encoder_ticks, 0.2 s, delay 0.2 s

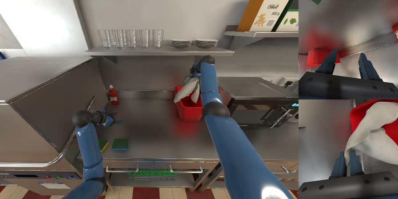R joints 10 82 41 7 -74 -98, 889 -335 362, 75 -1 -66, -66 1 -75, 14. L joints 12 25 131 33 -110 -39, 572 205 207, 68 -38 -63, 66 69 29, 56. Torso joints 620. Camera 119 1 663, 82 1 -58, 1 -100 0
2165,2977,2517,2130,1201,933,14,2188,2334,3541,2429,794,1608,56,620

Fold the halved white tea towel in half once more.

2176,2994,2460,2153,1254,903,9,2190,2337,3537,2435,793,1604,56,620
